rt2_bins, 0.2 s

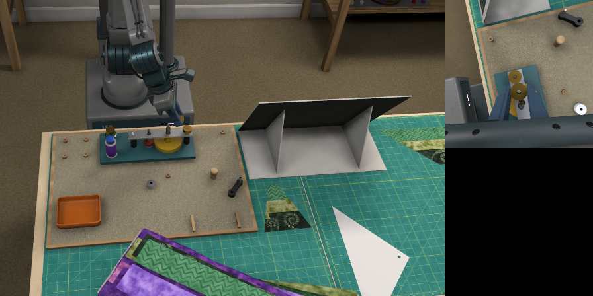R 375 136 136, 6 37 -93, 99 -16 0, 24. Base. Camera 1443 -17 1223, -65 18 -74, 16 98 9

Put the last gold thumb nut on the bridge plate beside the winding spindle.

0 128 86 137 128 127 130 217 128 128 128
